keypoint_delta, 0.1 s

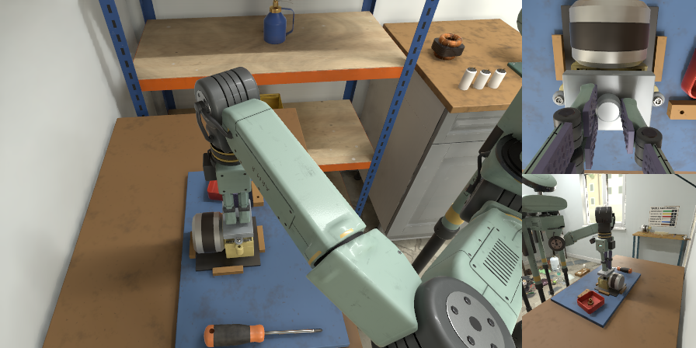R -45 502 382, 0 100 0, -10 0 99, 20. Camera 632, 0 73 69, 100 0 0

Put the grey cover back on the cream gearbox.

R499510500499500510501500490
